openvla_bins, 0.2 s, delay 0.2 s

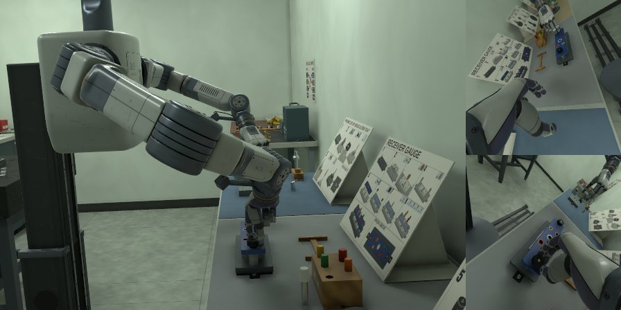R 57 204 1188, 6 99 16, -16 -15 97, 7, tips 8 38 122, 24 65 125, 6 55 122, -10 42 56, -22 41 51. L 64 42 1643, 5 99 16, -41 -13 90, 68, tips 15 -5 124, 23 -88 125, 6 -88 125, -10 -40 65, -22 -39 59. Base. Camera 475, -5 -99 -16

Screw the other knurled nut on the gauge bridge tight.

128 127 128 129 135 128 0 128 124 129 128 130 129 128 129 128 128 128 128 128 128 128 128 128 128 128 128 128 180 128 128 128 128 128 128 128 128 128 128 128 128 128 128 128 128 128 128
